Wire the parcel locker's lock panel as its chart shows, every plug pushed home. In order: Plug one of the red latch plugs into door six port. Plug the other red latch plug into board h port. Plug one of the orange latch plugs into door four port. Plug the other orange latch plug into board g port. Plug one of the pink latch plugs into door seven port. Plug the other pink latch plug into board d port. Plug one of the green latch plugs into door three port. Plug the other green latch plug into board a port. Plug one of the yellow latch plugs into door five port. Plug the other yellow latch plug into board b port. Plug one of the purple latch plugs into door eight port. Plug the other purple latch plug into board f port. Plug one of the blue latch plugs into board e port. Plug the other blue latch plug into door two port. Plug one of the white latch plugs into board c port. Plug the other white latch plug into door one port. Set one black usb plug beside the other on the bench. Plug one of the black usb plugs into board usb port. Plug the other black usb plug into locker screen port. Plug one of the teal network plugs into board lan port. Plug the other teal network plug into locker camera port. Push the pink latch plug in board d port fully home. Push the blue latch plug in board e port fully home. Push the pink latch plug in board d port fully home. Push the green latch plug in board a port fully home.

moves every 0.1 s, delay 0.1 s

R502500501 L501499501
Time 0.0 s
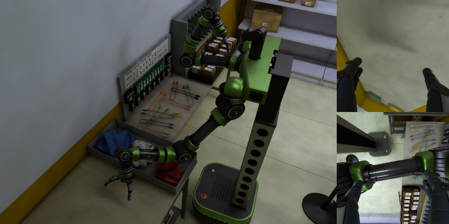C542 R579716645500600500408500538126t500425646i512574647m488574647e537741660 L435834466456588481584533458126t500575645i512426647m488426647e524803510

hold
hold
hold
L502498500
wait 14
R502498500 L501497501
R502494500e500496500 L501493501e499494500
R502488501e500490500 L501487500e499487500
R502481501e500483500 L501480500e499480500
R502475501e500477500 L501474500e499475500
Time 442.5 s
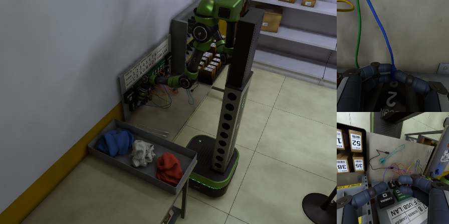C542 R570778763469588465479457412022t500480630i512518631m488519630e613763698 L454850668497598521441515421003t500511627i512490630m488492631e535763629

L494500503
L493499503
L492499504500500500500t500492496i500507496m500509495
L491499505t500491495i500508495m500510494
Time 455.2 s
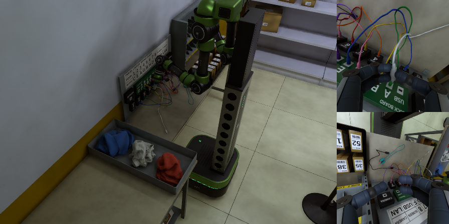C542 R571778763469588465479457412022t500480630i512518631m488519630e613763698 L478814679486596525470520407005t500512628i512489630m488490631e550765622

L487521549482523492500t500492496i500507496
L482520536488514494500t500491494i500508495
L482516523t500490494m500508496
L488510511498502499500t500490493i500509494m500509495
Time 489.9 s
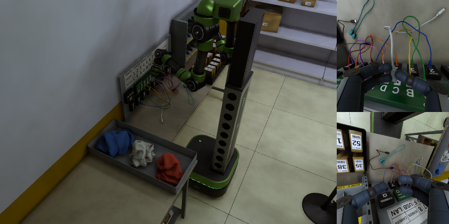C542 R571778763469588465479457412022t500480630i512518631m488519630e613763698 L480812690502598521437517424004t500512627i512490630m488492631e546764626

L476534520486498505500
L478524515
L486514509
hold
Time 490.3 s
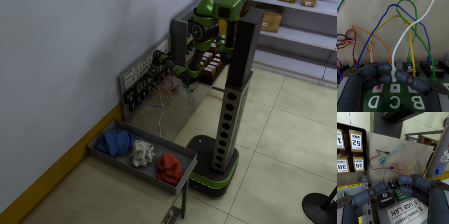C542 R570778764469588465479457412022t500480630i512518631m488519630e613763698 L473822696498600508438505422004t500512627i512490630m488492631e538762637

Lt500492496i500507497m500509495
Lt500494497i500506497m500507496
hold
Lt500495498i500505498m500506497
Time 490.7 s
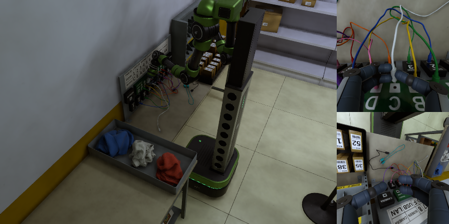C542 R571778763469588465479457412022t500480630i512518631m488519630e613763698 L472822696497600508438505422004t500512628i512490630m488492631e538762637

Li500504498
hold
Lt500498499i500502498m500504497
hold
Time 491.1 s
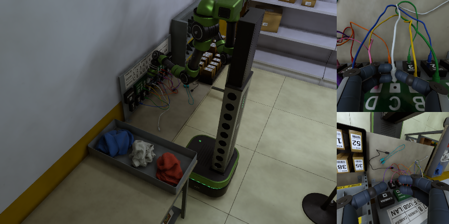C542 R571778763469588465479457412022t500480630i512518631m488519630e613763698 L472822696498600509438505422004t500513628i512490631m488492631e538762637

hold
hold
L500499499t500496499i500503499m500504498
L498499501499501500500t500495498
L495499502499502500500i500504498m500505497
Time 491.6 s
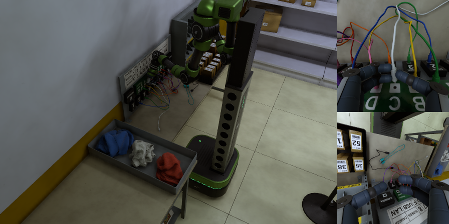C542 R571778763469588465479457412022t500480630i512518631m488519630e613763698 L472822696498600508438505422005t500513629i512490630m488492631e538762637

L494499503t500494497
L494499503
L495499503t500494496i500506497m500507496
L495499502
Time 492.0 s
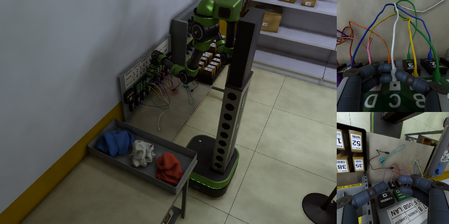C542 R571778763469588465479457412022t500480630i512518631m488519630e613763698 L470822697498600508437504423004t500512628i512490631m488492631e536761639

L495499502t500493496
L494499503
L493499503
L492499504i500507496m500509495
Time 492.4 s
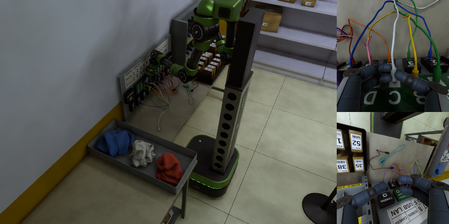C542 R571778763469588465479457412022t500480630i512518631m488519630e613763698 L469822698498600507437504423003t500511627i512490631m488492631e535760640

L491499504t500493496i500508495m500510494
L490499505t500492496i500509495
L490499505
L491499505i500510494m500511493
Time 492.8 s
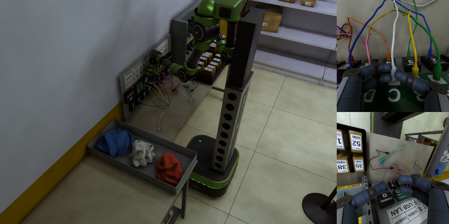C542 R571778763469588465479457412022t500480630i512518631m488519630e613763698 L467822699498600507437504423003t500511627i512490631m488492631e533760642

L494499503t500491495
L496499502
L500499500
L503499498
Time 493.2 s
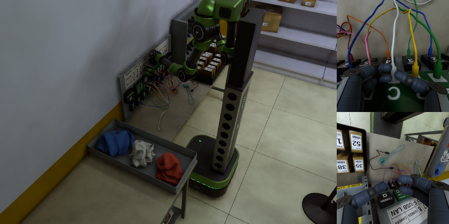C542 R571778763469588465479457412022t500480630i512518631m488519630e613763698 L467822699497600508437504422003t500511627i512490631m488492631e533760642

hold
L502499499
hold
hold
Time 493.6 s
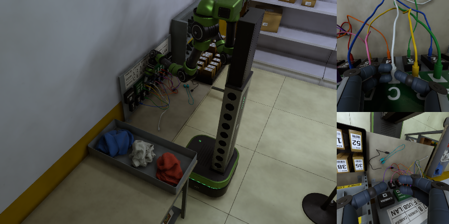C542 R570778763469588465479457412022t500480630i512518631m488519630e613763698 L467822699497600508437504422003t500511627i512490631m488492631e534760641

hold
hold
Lt500493496i500507496m500508495
L501499499t500498499i500502499m500503499
Lt500501500i500499500m500499500
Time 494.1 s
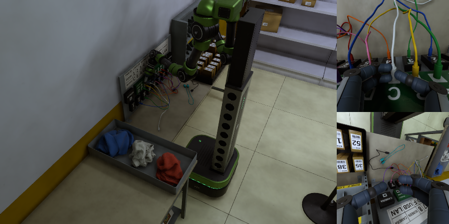C542 R570778763469588465479457412022t500480630i512518631m488519630e613763698 L467822699498600508437505422003t500511627i512490631m488492632e534760641

Lt500502500i500498500m500498500
Lt500504500i500496500m500496500
Lt500505500i500495500m500495500
Lt500508501i500492500m500490500
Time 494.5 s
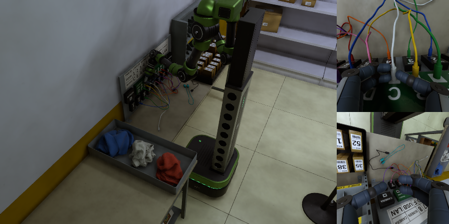C542 R571778763469588465479457412022t500480630i512518631m488519630e613763698 L467822699498600508437504423010t500515628i512487631m488489632e534760641

Lm500492499
Lt500506501i500496499m500493499
Lt500505501
L501498499t500504502
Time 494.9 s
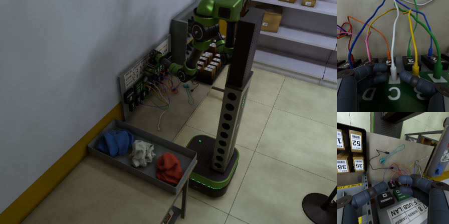C542 R571778763469588465479457412022t500480630i512518631m488519630e613763698 L467822699498600508437504423024t500522629i512481630m488481631e534760641

L505490496
L510482491501499500500
L520481479504494501500t500499500m500501500
L528485465508487502500t500496499
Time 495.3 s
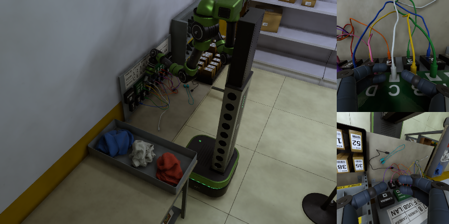C542 R570778763469588465479457412022t500480630i512518631m488519630e613763698 L470818697497600509438505421027t500525630i512481630m488480631e537761638

L528494448512474502500
L524501436515462501500
L518506432515453500500t500498500
L514508434513449500500
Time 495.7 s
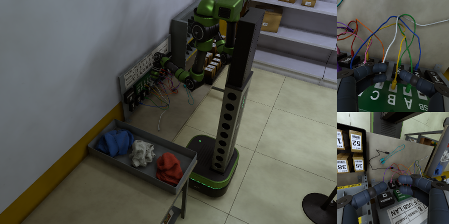C542 R571778763469588465479457412022t500480630i512518631m488519630e613763698 L478817678490597522470518406023t500521629i512481630m488481630e549765622

L511508438511447499500
L510508441509447499500
L510508443507446499500
L510508443506446500500
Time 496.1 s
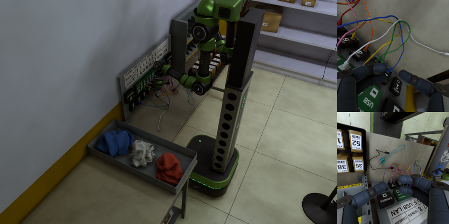C542 R570778763469588465479457412022t500480630i512518631m488519630e613763698 L480820659476594523528529409022t500520629i512481630m488481630e560765613

L510509443505446501500
L509510443505446501500
L509511443503445501500
L509513444502445500500
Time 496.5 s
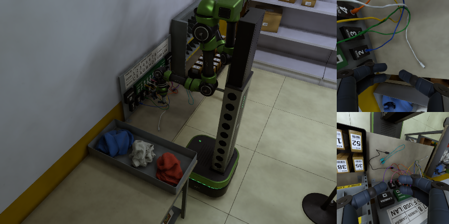C542 R571778763469588465479457412022t500480630i512518631m488519630e613763698 L483824637464593508579535450022t500520629i512481630m488481630e569764611

L509520444500446497500
L507529446499448494500
L505545455496458488500
L503559467495470482500
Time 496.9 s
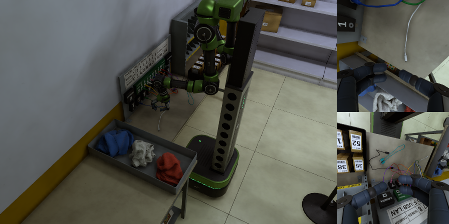C542 R571778763469588465479457412022t500480630i512518631m488519630e613763698 L485835620473596488596527499022t500520629i512481630m488481630e569764615

L501565480495483478500
L499562490496492478500
L499551496498497484500
L501539499
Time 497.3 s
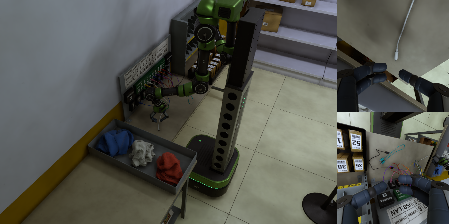C542 R570778763469588465479457412022t500480630i512518631m488519630e613763698 L485855617497598482599505509022t500520630i512481630m488481630e551765618

L502524500
hold
hold
hold
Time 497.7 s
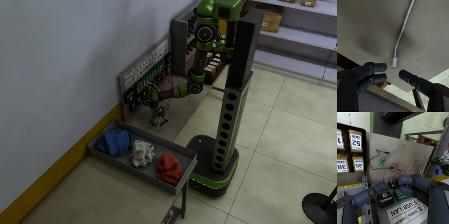C542 R571778763469588465479457412022t500480630i512518631m488519630e613763698 L486859617498598482600504509022t500520630i512481630m488481630e546765618

L501500500
hold
L501505500
L502513501
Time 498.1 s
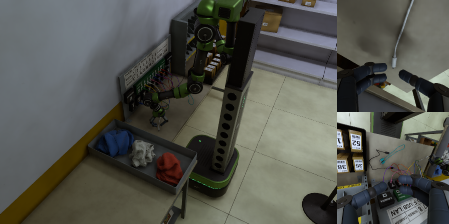C542 R570778763469588465479457412022t500480630i512518631m488519630e613763698 L486859617498598482600504509022t500520629i512481630m488481630e546765618

L503519502
L504522502
L503522501
L502519500
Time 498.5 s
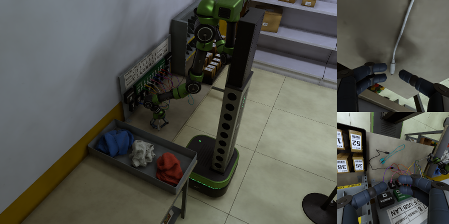C542 R570778763469588465479457412022t500480630i512518631m488519630e613763698 L487866617498598482600504509022t500520630i512481630m488481630e543764619

L501515500
L501510500
L501507500
Lt500497501i500504500m500505500
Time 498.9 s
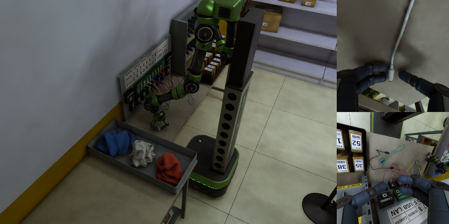C542 R571778763469588465479457412022t500480630i512518631m488519630e613763698 L487869617498598482600503509021t500519628i512481630m488481630e540764619

L500506500i500504501
Lm500505500
Lt500498502i500503501m500505500
Lt500498502i500503501m500505500
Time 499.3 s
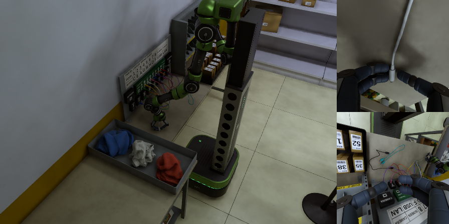C542 R571778763469588465479457412022t500480630i512518631m488519630e613763698 L487869618498598483600503509013t500516627i512485629m488487631e540764619

Lm500505500
Lt500498503i500503502m500505500
Lt500503503i500503502m500500499
Li500503502m500499500
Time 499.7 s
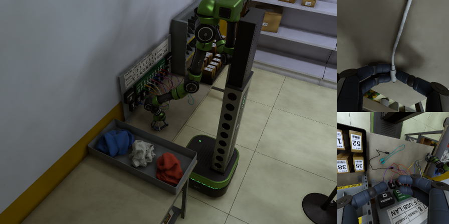C542 R571778763469588465479457412022t500480630i512518631m488519630e613763698 L487869618498598483600504509008t500514628i512488629m488490631e540764619

Lt500501501i500500501m500502499
Lt500495498i500502499m500506497
Lt500491496i500505498m500509496
L500504499t500490495i500507497m500509495
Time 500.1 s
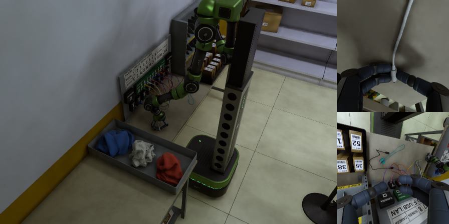C542 R571778763469588465479457412022t500480630i512518631m488519630e613763698 L486870618498598483600504509005t500512626i512489628m488492630e540764619

L500501499t500492496
L499499499
L500498499
L500495499
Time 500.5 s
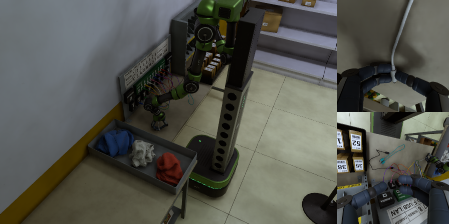C542 R571778763469588465479457412022t500480630i512518631m488519630e613763698 L486870618498598483600504509004t500512626i512490628m488492630e540764619

L501492499t500494498i500505499m500507497
L501491499t500496499i500503499m500506497
hold
L501497500t500494498i500505498
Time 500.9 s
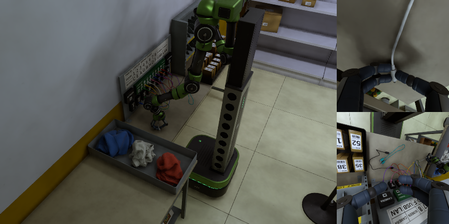C542 R571778763469588465479457412022t500480630i512518631m488519630e613763698 L486867617498598482600504509005t500513627i512489629m488492630e542764619

Lm500507497
hold
hold
L501503500
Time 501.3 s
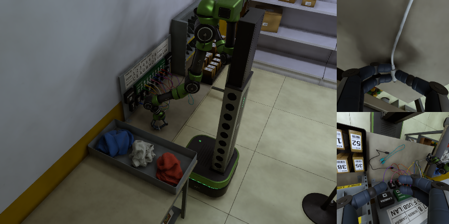C542 R570778763469588465479457412022t500480630i512518631m488519630e613763698 L486867618498598482600504509004t500512628i512489630m488492631e542764619

L501507499t500496498i500504498m500505497
Lt500498499i500501499m500502499
L501504499t500501500i500499500m500499500
Lt500502500i500498500m500498500
